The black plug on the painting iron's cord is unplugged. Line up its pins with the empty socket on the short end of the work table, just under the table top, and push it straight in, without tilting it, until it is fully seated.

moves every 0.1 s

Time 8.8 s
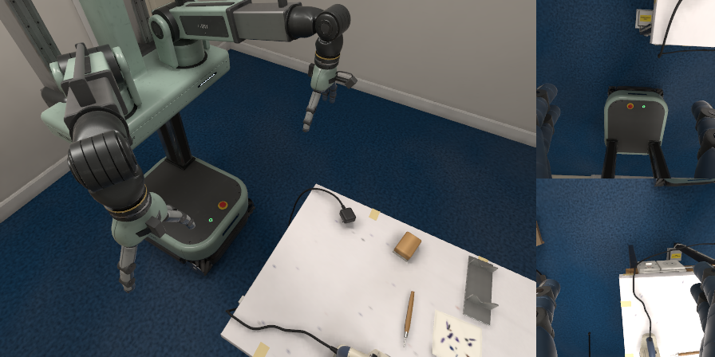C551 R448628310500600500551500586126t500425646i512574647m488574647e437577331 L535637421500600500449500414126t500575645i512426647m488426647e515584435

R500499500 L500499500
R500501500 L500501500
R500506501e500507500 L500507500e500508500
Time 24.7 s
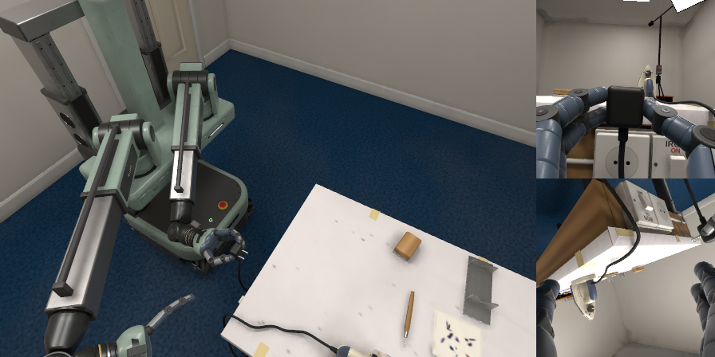C551 R455682285583543535474476593126t500425646i512574647m488574647e403659288 L475696343579459454449499414029t500523644i512476646m488476646e427713392

R501522501e500524500 L500522500e499524500
R501523501e500525500 L500524501e500524500
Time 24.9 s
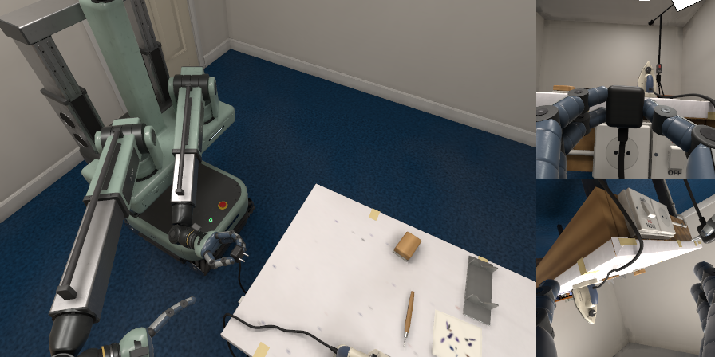C551 R455686285583543535474476593126t500425646i512574647m488574647e402663288 L475700343579459454449499414029t500523644i512476646m488476646e427717392

R501521501e500523500 L500521501e500522500
R500523501e500525499 L501523501e500524500
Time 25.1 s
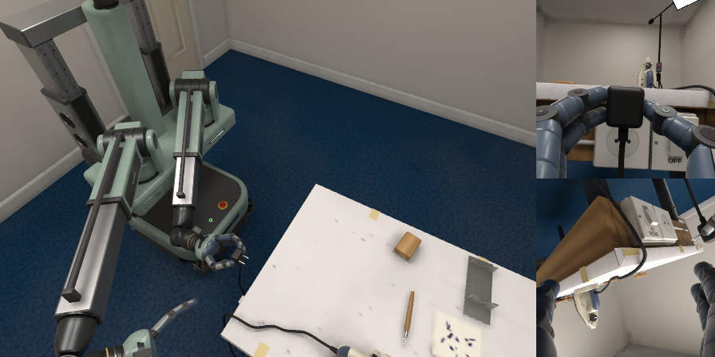C551 R455690285583543535474476593126t500425646i512574647m488574647e403667289 L475704343579459454449499414029t500523644i512476646m488476646e427721392

R500524501e500525499 L501523501e500525500
R500525501e500527499 L501525501e500526500
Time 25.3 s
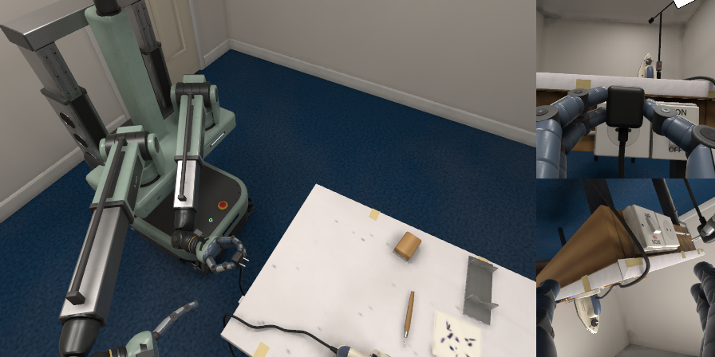C551 R455695285583543535474476593126t500425646i512574647m488574647e402672289 L475708343579459454449499414029t500523644i512476646m488476646e427726392

R501524501e500525499 L500524501e499525499
R501521501e500523499 L500521500e499523499
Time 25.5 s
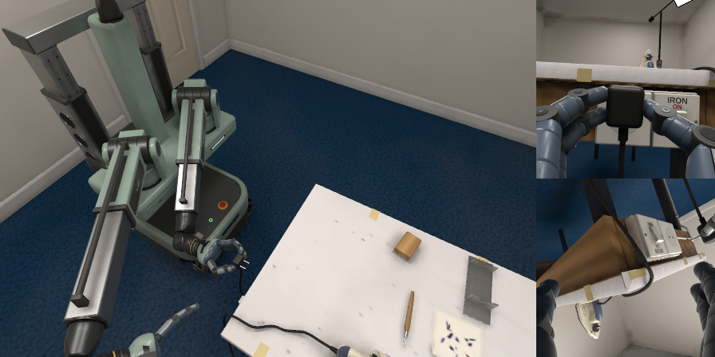C551 R455699285583543535474476593126t500425646i512574647m488574647e402676289 L475713343579459454449499414029t500523644i512476646m488476646e427730392

R501515500e500517499 L500515500e499518500
R500508500 L501509500
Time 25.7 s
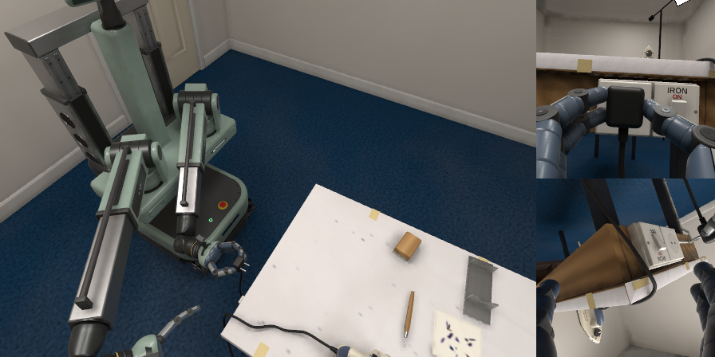C551 R455703285583543535474476593126t500425646i512574647m488574647e403680289 L475716343579459454449499414029t500523644i512476646m488476646e427734392

hold
hold
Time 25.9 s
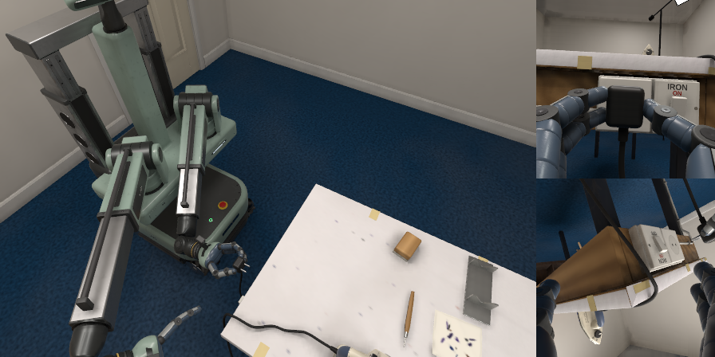C551 R455703285583543535474476593126t500425646i512574647m488574647e403681288 L475717343579459454449499414029t500523644i512476646m488476646e427735392

L500500501
R501500501
hold
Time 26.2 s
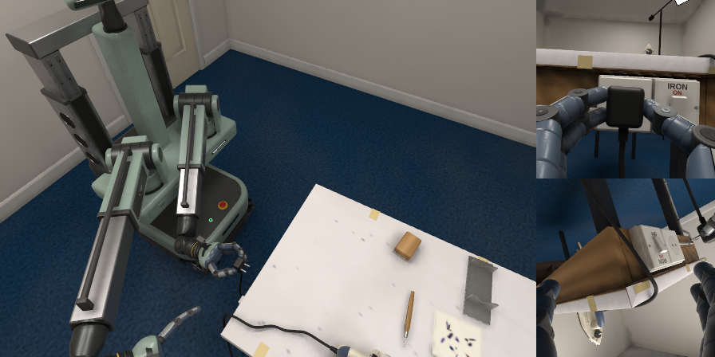C551 R455703285583543535474476593126t500425646i512574647m488574647e402681288 L475717343579459454449499414029t500523644i512476646m488476646e427735392

hold
L501499500
L502499499500500501500
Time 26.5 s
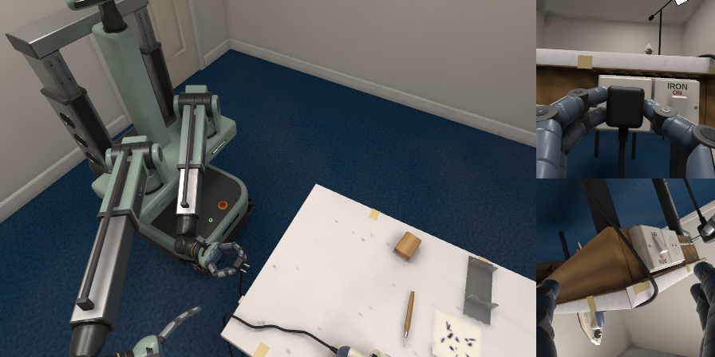C551 R455703285583543535474476593126t500425646i512574647m488574647e403681289 L475717343579459454449499414029t500523644i512476646m488476646e427735392

L504500498
L506500498500500502500t500471488m500527489
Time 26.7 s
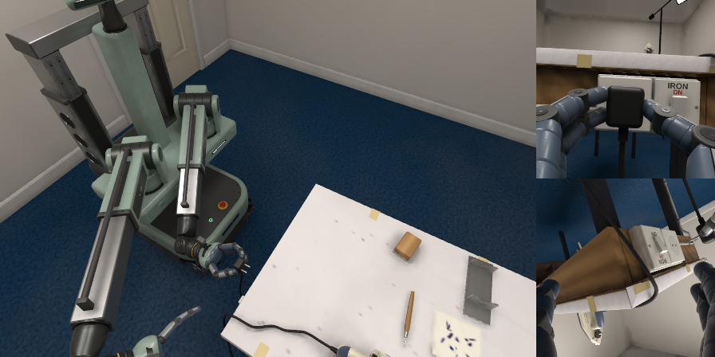C551 R455703285583543535474476593126t500425646i512574647m488574647e403681289 L475717342579459454449499414029t500523644i512476646m488476646e427735392

L507500497501500502500
L508499497501501503500
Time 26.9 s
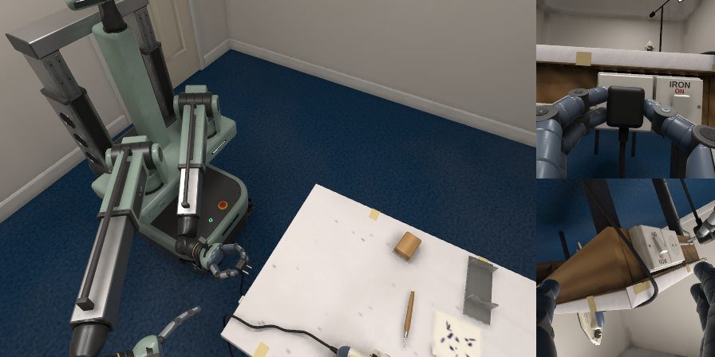C551 R455703285583543535474476593126t500425646i512574647m488574647e403681289 L477718342580461454449499414030t500523645i512477646m488477646e428734391

L509499495501501503500
L509498495501500503500
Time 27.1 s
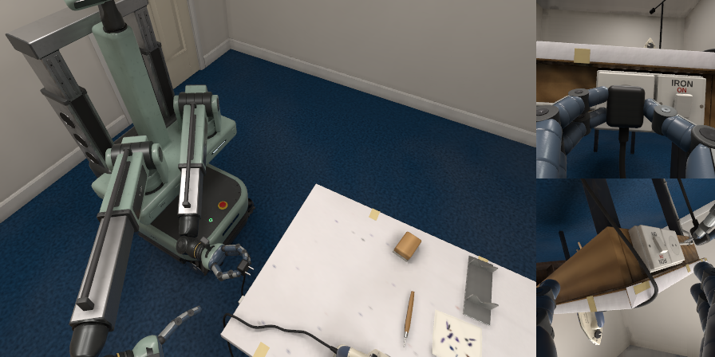C551 R455703285583543535474476593126t500425646i512574647m488574647e403681289 L478718341580463453449498414030t500523645i512477646m488477646e429733391

L509499494501500503500
L509499494501500503500
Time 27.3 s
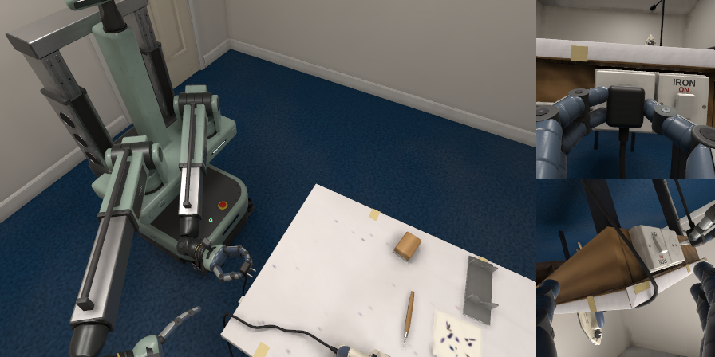C551 R455703285583543535474476593126t500425646i512574647m488574647e403681289 L480718340581464453449498414030t500523645i512477646m488477646e430733390

L509500496501501503500
L508499497
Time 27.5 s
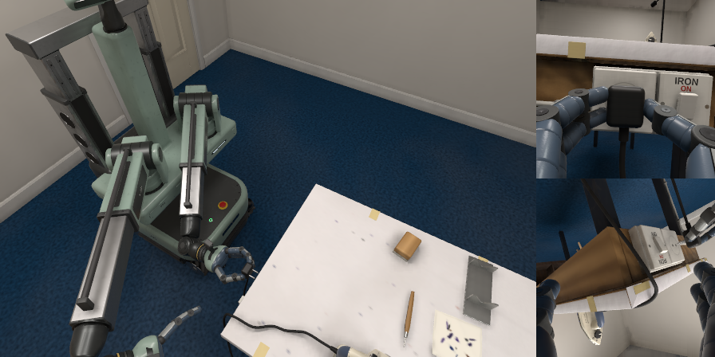C551 R455703285583543535474476593126t500425646i512574647m488574647e403681289 L481718339581466452448498414030t500523645i512477646m488477646e431732389

L507499499501500501500
L505499499501500501500
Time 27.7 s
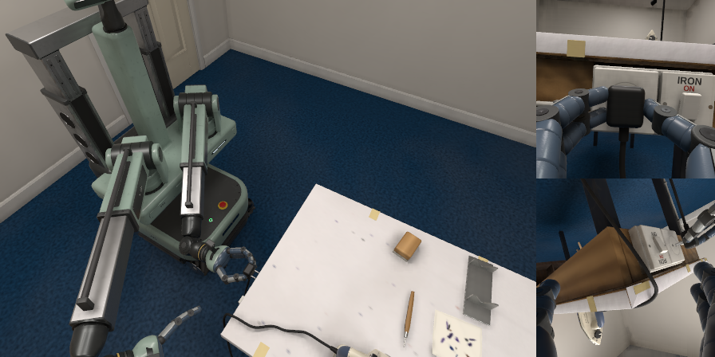C551 R455703285583543535474476593126t500425646i512574647m488574647e403681289 L482718338581467452449498414030t500523645i512477646m488477646e432731389

hold
hold
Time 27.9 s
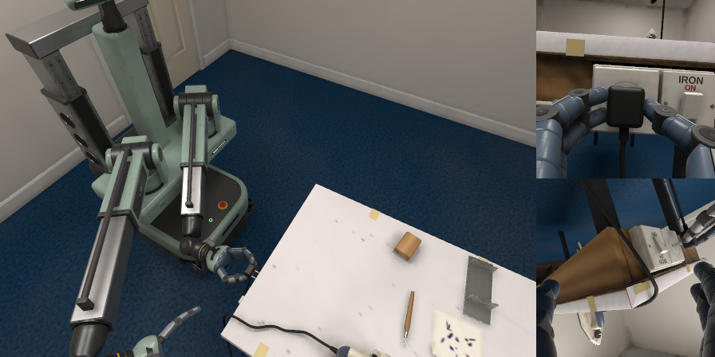C551 R455704285583543535474476593126t500425646i512574647m488574647e403681289 L483718338581468452448498414030t500523645i512477646m488477646e432731389

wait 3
L501499500
L503499499
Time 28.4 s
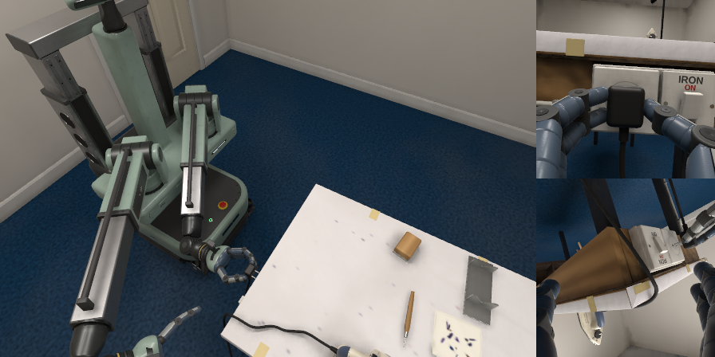C551 R455704285583543535474476593126t500425646i512574647m488574647e403681289 L483718338581468452448498414030t500523645i512477646m488477646e432731389

L504498498
hold
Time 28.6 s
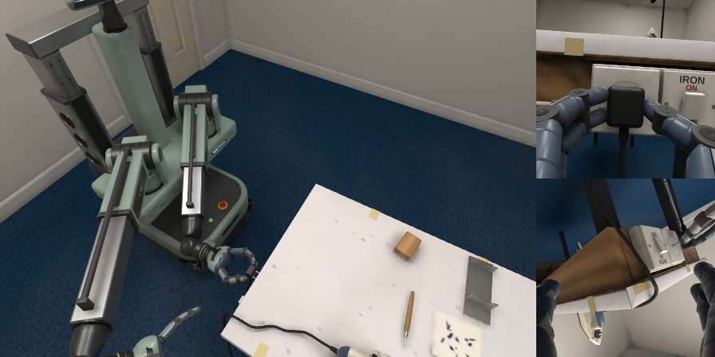C551 R455704285583543535474476593126t500425646i512574647m488574647e403681289 L484718338581468452448498414030t500523645i512477646m488477646e433731389

L503498499
L503498499
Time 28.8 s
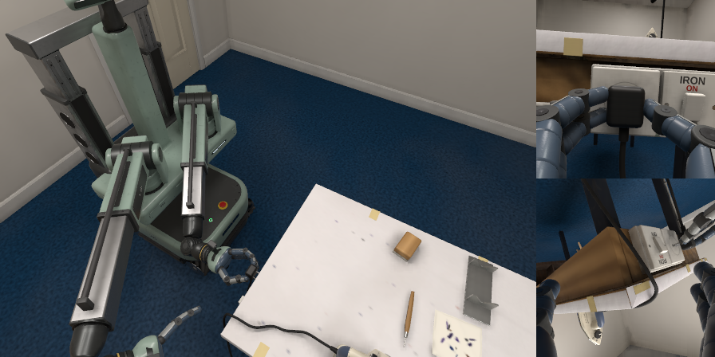C551 R455704285583543535474476593126t500425646i512574647m488574647e403681289 L484717337581468452448498414029t500523645i512477646m488477646e433731388

L504499499
L504499499
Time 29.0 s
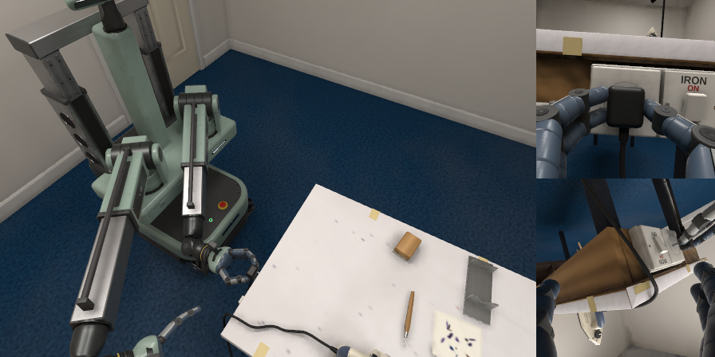C551 R455704285583543535474476593126t500425646i512574647m488574647e403681289 L484718337581468452448498414029t500523645i512477646m488477646e433731388

L503499499
L503499499
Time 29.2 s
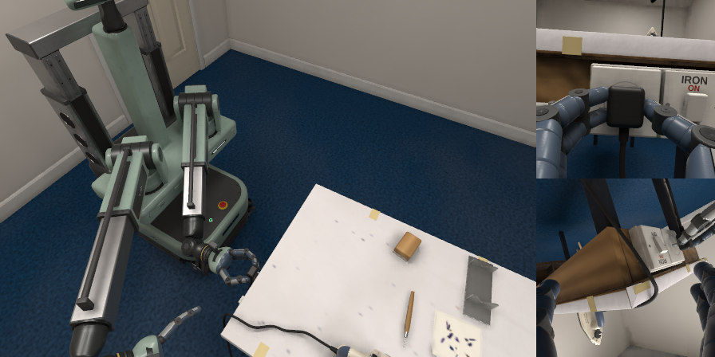C551 R455703285583543535474476593126t500425646i512574647m488574647e403681289 L485718337581468452448498414029t500523645i512477646m488477646e434731388

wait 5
L503499499
L504499499
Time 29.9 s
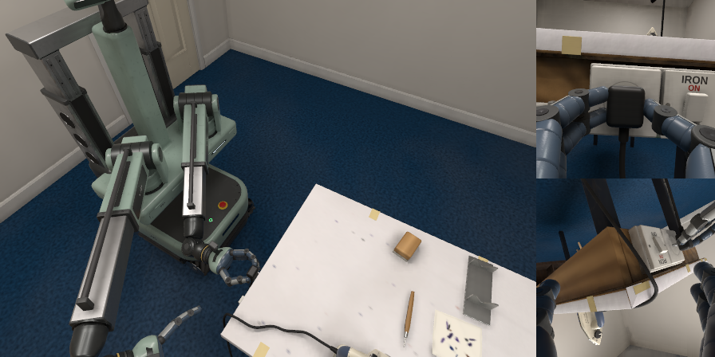C551 R455703285583543535474476593126t500425646i512574647m488574647e403681289 L485718337581468452448498414029t500523645i512477646m488477646e434731388

L505499498
L505499498
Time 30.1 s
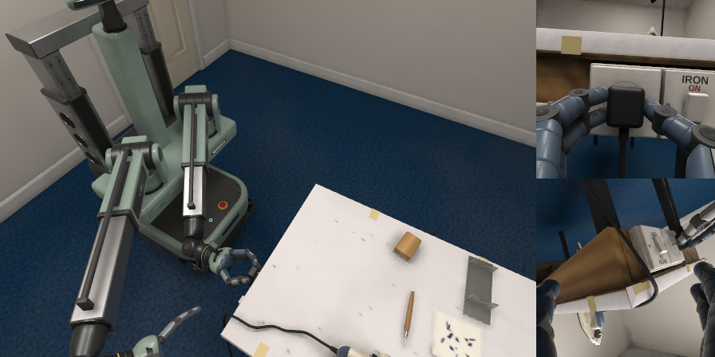C551 R455703285583543535474476593126t500425646i512574647m488574647e403681289 L485718337581467452448498414029t500523645i512477646m488477646e434731388

L506498497
L506498497
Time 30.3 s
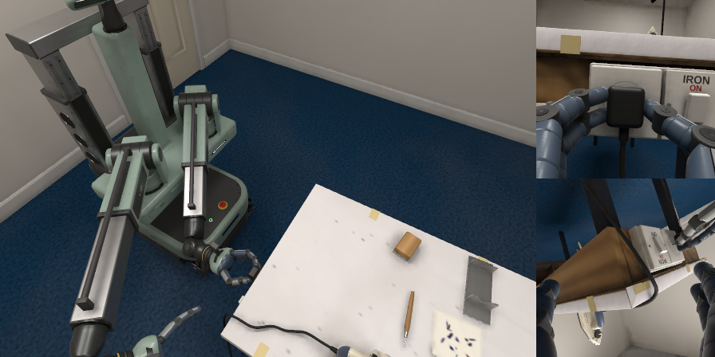C551 R455703285583543535474476593126t500425646i512574647m488574647e403681289 L486718336581468452448498414029t500523645i512477646m488477646e434731387

L507499497
L507499497
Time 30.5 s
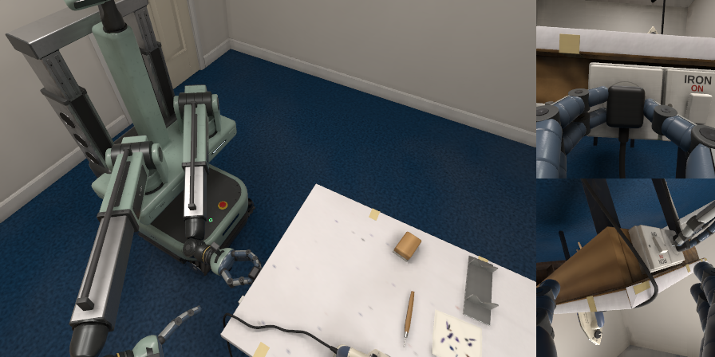C551 R455703285583543535474476593126t500425646i512574647m488574647e403681289 L486718336581467452448498414029t500523645i512477646m488477646e435731387

L507499497
L508498497
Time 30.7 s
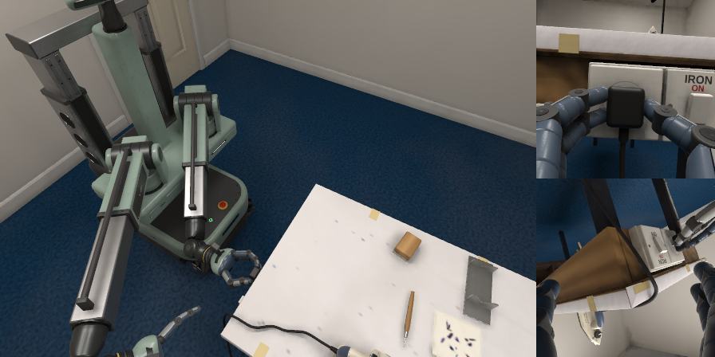C551 R455703285583543535474476593126t500425646i512574647m488574647e403681289 L486718336581467452448498414029t500523645i512477646m488477646e435731387

L508498496
L508498496
L508499496t500469485i500524491m500524491
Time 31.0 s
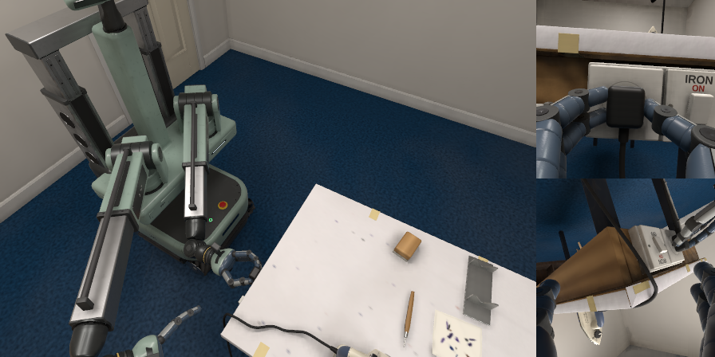C551 R455703285583543535474476593126t500425646i512574647m488574647e403681289 L487718336581467452448498414029t500523645i512477646m488477646e435731386

hold
hold
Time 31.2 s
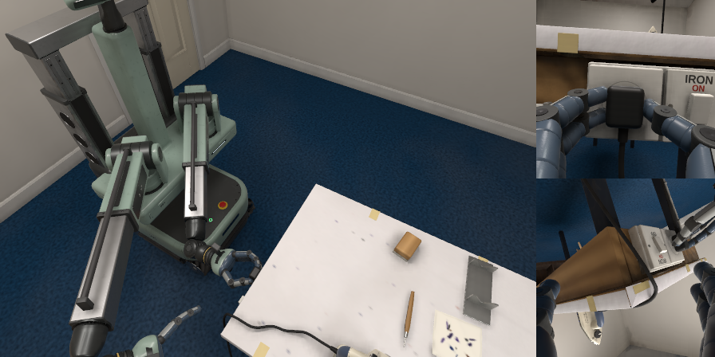C551 R455703285583543535474476593126t500425646i512574647m488574647e403681289 L487718335581467452448498414029t500523644i512476646m488476646e436731386

hold
L509499496
hold
L510499495
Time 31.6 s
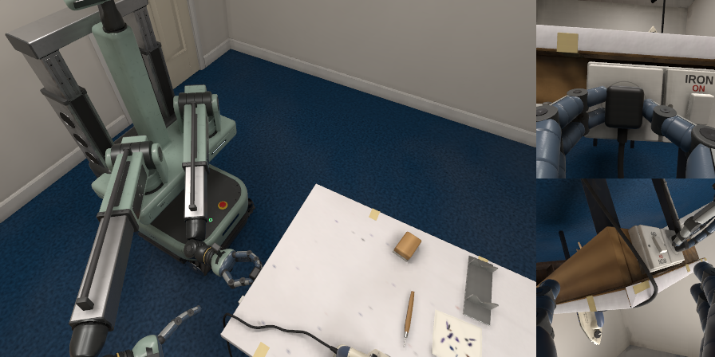C551 R455703285583543535474476593126t500425646i512574647m488574647e403681289 L487718335581467452449498414029t500522644i512476646m488476646e436731386

L511499495
L511499495
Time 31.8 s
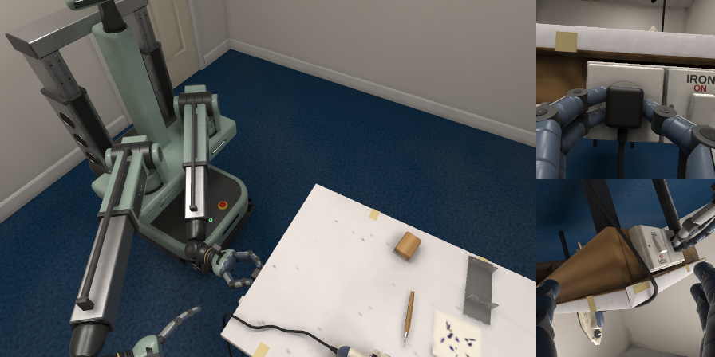C551 R455703285583543535474476593126t500425646i512574647m488574647e403681289 L488718335581467452449498414029t500522644i512476646m488476646e436731386

L510499495
L511499495
L512499495
L513499494
hold
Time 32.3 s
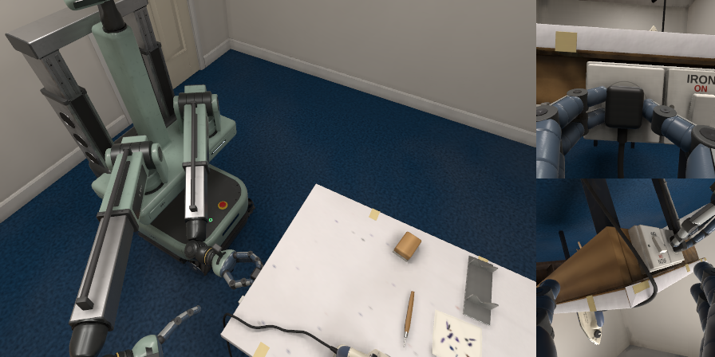C551 R455703285583543535474476593126t500425646i512574647m488574647e403681289 L488718335582467452449498414029t500522644i512476646m488475645e436731385

L513499494
R501500500
L513499494
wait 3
L512499495
L511499496
L509499497
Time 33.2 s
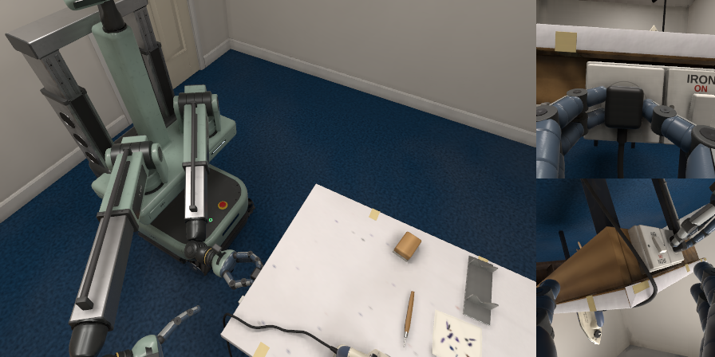C551 R455703285583543535474476593126t500425646i512574647m488574647e402681289 L488718335582467452449498414029t500522644i512476646m488475645e436731385

L508499498
L506499499
L504499500
L502499501
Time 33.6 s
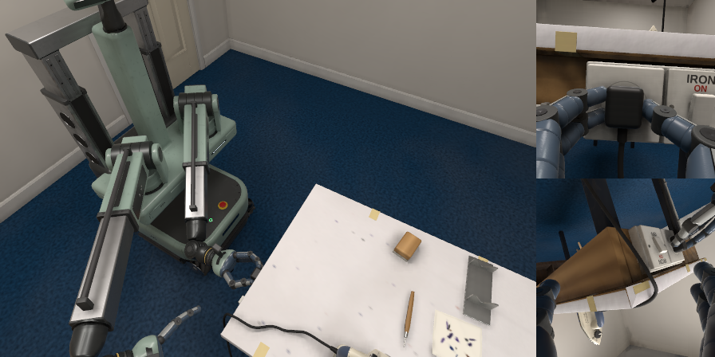C551 R455703285583543535474476593126t500425646i512574647m488574647e403681289 L488718335581467452449498414029t500522644i512476646m488476645e436731385

R501499500 L501499502
L500499502
L499499502
hold
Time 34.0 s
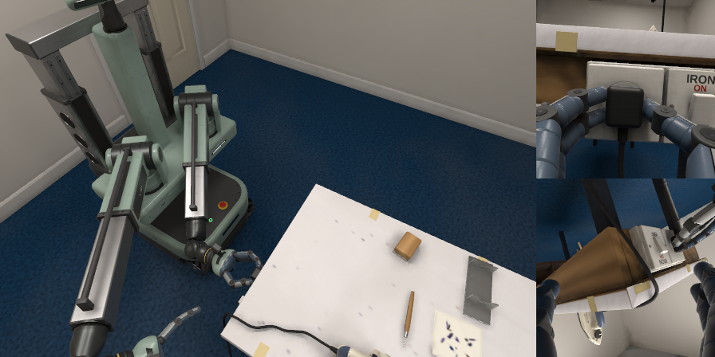C551 R455704284583543535474476593126t500425646i512574647m488574647e403681288 L487718335581468452448498414029t500522644i512476646m488476646e436731386

L499498502
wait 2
L499499502t500484494i500513496m500513496
Lt500501500i500501500m500501500
Lt500502500i500498500m500498500
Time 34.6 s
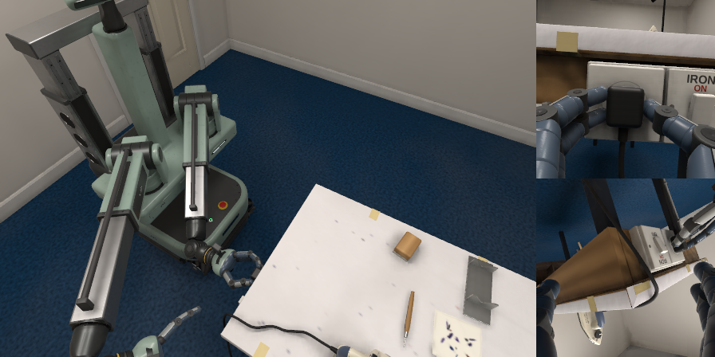C551 R455704285583543535474476593126t500425646i512574647m488574647e402681288 L487718335581468452449498414032t500525645i512475646m488475646e436731386

L498499502t500503500i500496500m500496500
Lt500509500i500491500m500491500
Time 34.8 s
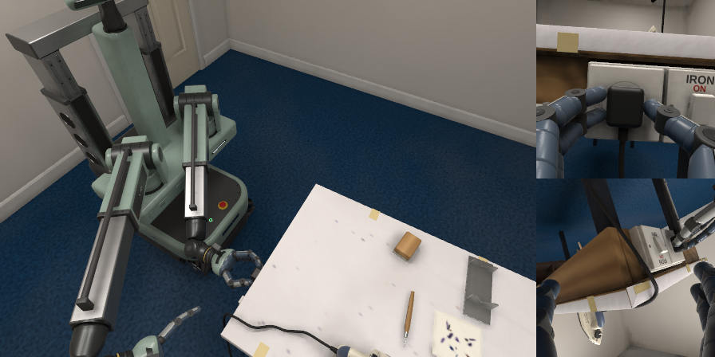C551 R455704285583543535474476593126t500425646i512574647m488574647e402681288 L487718335581467452448498414037t500526645i512473646m488473646e436731386

Lt500511500i500491500m500491500
Lt500508500i500494500m500494500
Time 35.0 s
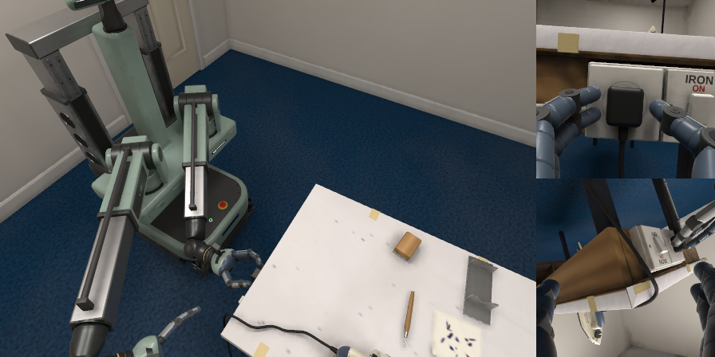C551 R455704285583543535474476593126t500425646i512574647m488574647e403681288 L487718336581467452448498414050t500534645i512467646m488467646e435731386

hold
Lt500501501
Lt500500501
hold
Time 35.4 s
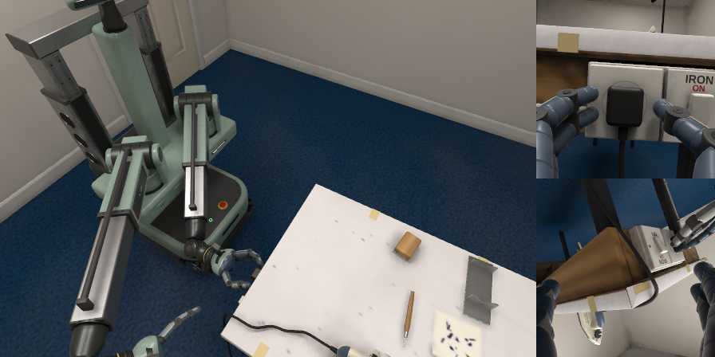C551 R455704285583543535474476593126t500425646i512574647m488574647e403681288 L487718336581467452448498414053t500536645i512466646m488466646e435731386

hold
L500498501t500512500i500487500m500488500
L499498502t500524500i500476500m500476500
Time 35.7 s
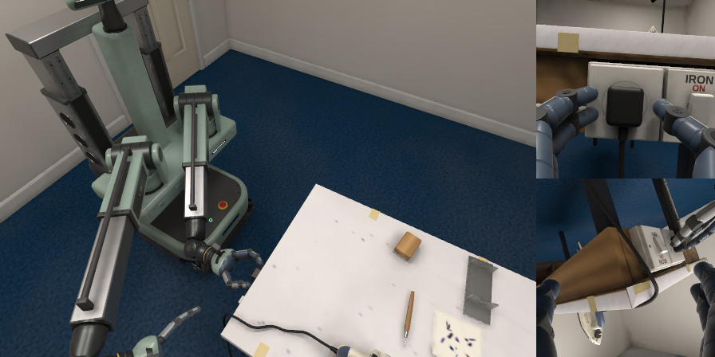C551 R455704285583543535474476593126t500425646i512574647m488574647e403681288 L487718336581467452448498414057t500538646i512464647m488463646e436731386

L497498504t500534500i500466500m500466500
L495499506t500530499i500474500m500474500
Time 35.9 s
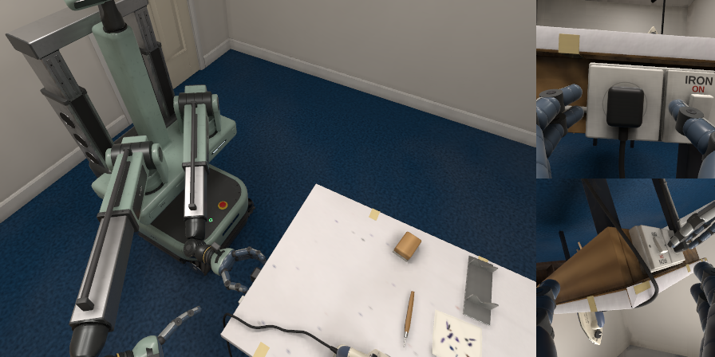C551 R455704284583543535474476593126t500425646i512574647m488574647e403681288 L486717336581467452448498414097t500558647i512444647m488444647e435731387

L493500508t500517499m500486500
L491500509t500507499i500492499m500492499
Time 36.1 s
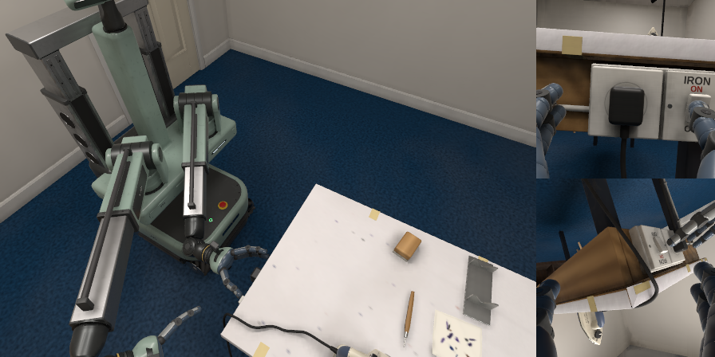C551 R455704285583543535474476593126t500425646i512574647m488574647e403681288 L485717337581467452448498414126t500574646i512430647m488430647e434731388

L489499510t500502500m500496500
L488499511
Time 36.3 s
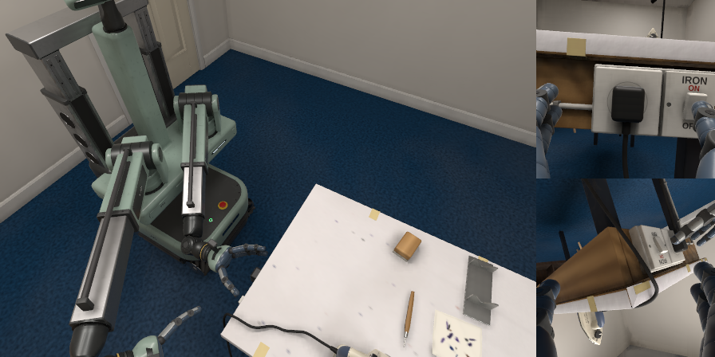C551 R455704285583543535474476593126t500425646i512574647m488574647e403681288 L483718339581467452448498414126t500575645i512426646m488427646e433731390

L487499511
L486500511t500499500
